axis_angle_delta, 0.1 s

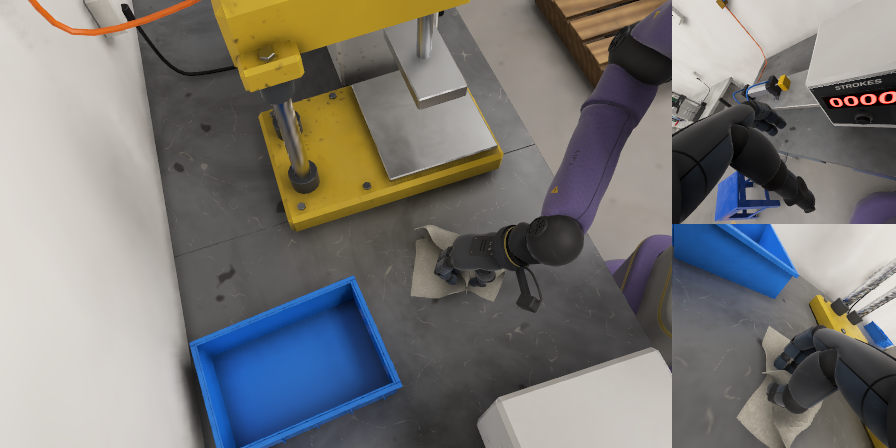R 274 -475 15, 0 -1 -100, 14 -99 1, 19, tips 19 22 104, 26 56 106, 7 56 106. L 353 -41 226, -8 0 -100, -100 0 8, 83, tips 17 11 104, 26 -92 107, 7 -92 107. Camera 618 -420 868, -35 -30 -89, -48 87 -11

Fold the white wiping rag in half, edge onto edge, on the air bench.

right position: -0.3 1.0 -0.6; rotation: -0.03 0.04 1.00 9.5; gripper: 2.1; thumb: -0.1 -0.4 0.1; index: 0.0 -0.3 0.0; middle: 0.0 -0.2 0.0
left position: 0.0 0.0 0.0
